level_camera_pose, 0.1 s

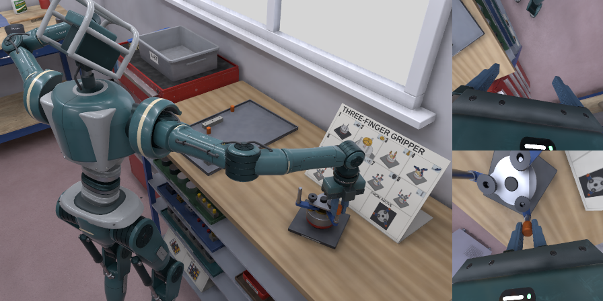R 327 883 881, 0 100 0, 98 0 22, 18. L -494 726 1477, 0 100 0, -100 0 4, 110. Base. Camera 1023, -1 60 80, 100 1 0
R582721470500600500598500522018 L376682619500600500400500504110 B500500500

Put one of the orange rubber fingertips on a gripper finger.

R582721470500600500598500522014 L376681619
